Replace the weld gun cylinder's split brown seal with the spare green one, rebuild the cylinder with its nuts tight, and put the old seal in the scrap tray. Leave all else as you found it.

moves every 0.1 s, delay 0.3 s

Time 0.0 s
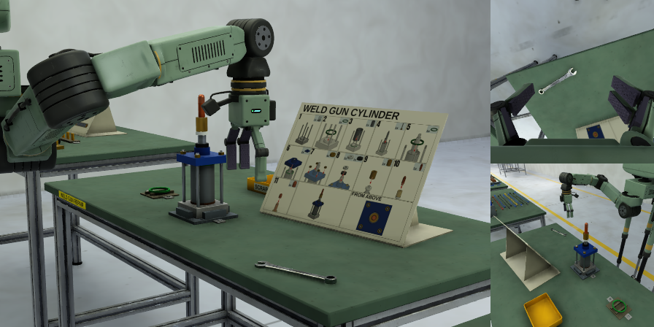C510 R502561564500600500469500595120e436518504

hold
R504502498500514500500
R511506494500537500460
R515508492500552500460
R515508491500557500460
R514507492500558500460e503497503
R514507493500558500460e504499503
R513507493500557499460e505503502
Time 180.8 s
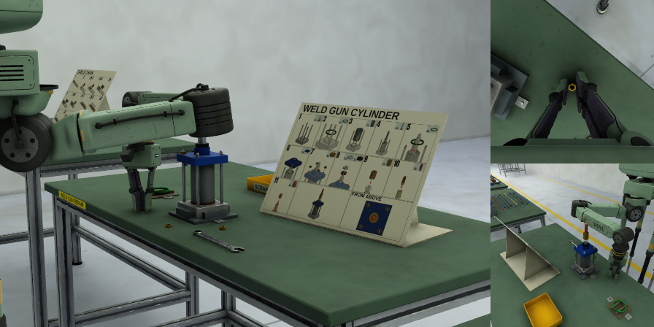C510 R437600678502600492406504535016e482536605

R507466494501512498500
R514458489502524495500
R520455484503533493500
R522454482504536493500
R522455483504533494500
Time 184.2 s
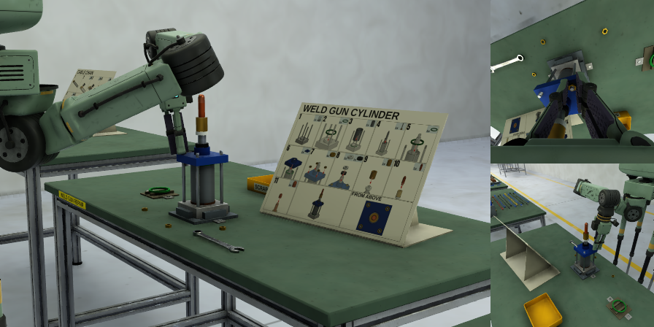C510 R461562666514599497467507594013e476512581

R503501499492453501500
R503501500492453501500e501501499
R503501500493455501510e498494497
R502501500496472500506
hold
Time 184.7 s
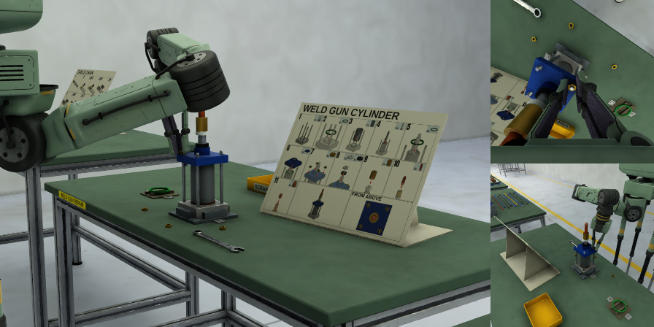C510 R462562665514599497408514536013e479520582

hold
R499501500500504500500
R498501500503523499500
R498501500507544499500
R497502501508556499500
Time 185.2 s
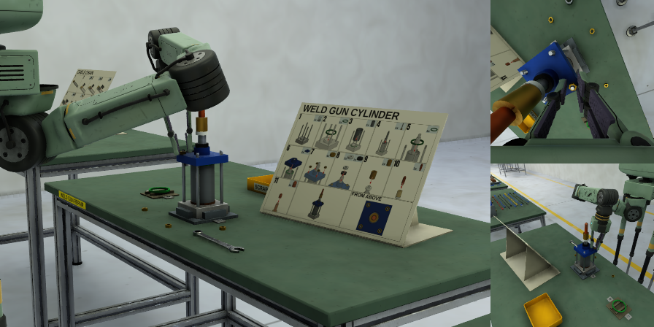C510 R463562665515599498401515493019e479519581

R497502502508558499500
R498502503509558498500
R499501502509558498500e497494500
R500501503509557498500e501501502
R501501505509557498500e503505504
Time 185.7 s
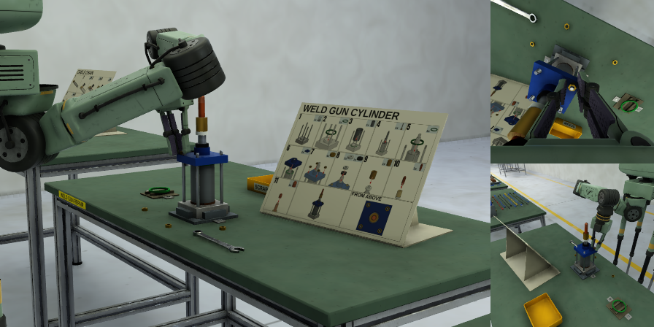C510 R462562665514599497423513562019e476512580

R503501505509558498500e499497502
R501501503508554499491e501502503
R501500501505534499500e503506502
R500500501502512499500
hold
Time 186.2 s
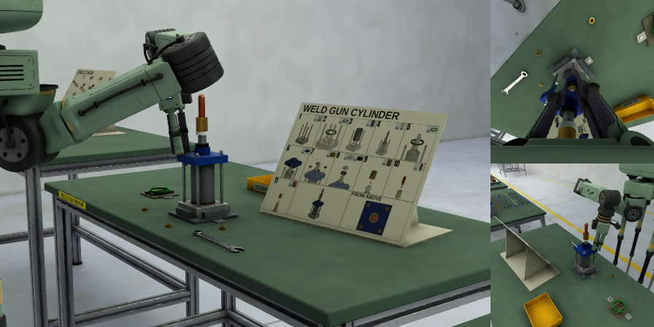C510 R461563667514599497515501599019e476510581

R500501499500500500500
hold
R500501499500496500497
R499501498497477501497
R499501497493456501497
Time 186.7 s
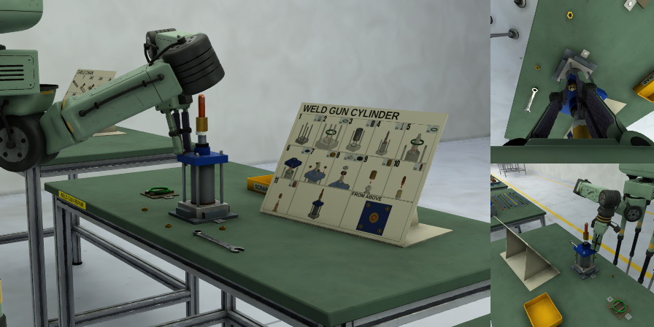C510 R462562667515599497544496590013e476512582

R500500496491444501506
R500500496491443502500
R501500496490442502500e501503499
R501500497490442501500e500500499
R502501497491443501500e498495497
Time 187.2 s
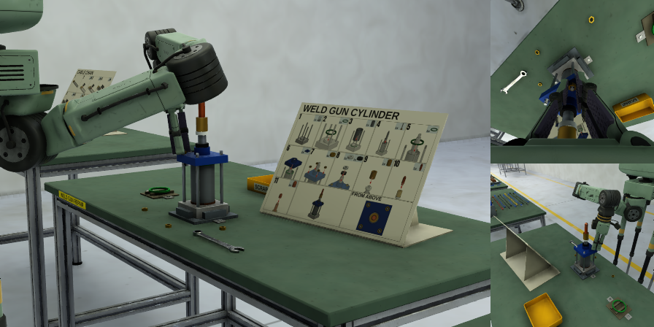C510 R462562666515599498494503600013e478517582

R502500497491442501500e500500498
R503500498491443501500
R503500499491446501510
R502501499494466501506
R501501500498487500500
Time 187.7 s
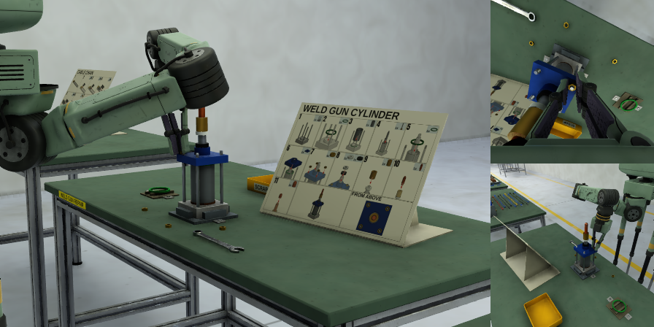C510 R462562665514599498412514545013e479518581

hold
R500501499500503500500
R499501499503523499500
R498502500506544499500
R497502501508555499500
